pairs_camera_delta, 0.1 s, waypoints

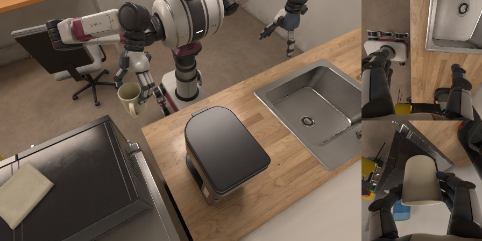R -163 -87 627, -14 89 44, 94 25 -21, 71, tips 0 -46 145, 23 37 147, 0 42 147, -23 39 147. L 424 -339 806, 5 51 86, 46 75 -47, 126, tips 0 76 145, 23 -74 147, 0 -74 147, -23 -74 147. Camera 1723, -5 -51 -86

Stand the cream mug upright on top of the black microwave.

R: position x=-52 y=+48 z=-35 rotation rx=-0.1 ry=+1.4 rz=+3.1 grip=-14 thumb thumb_x=+0 thumb_y=+28 thumb_z=-5 index index_x=+0 index_y=-15 index_z=-2 middle middle_x=+0 middle_y=-16 middle_z=-2 ring ring_x=+0 ring_y=-16 ring_z=-2 | L: position x=+0 y=+0 z=+0
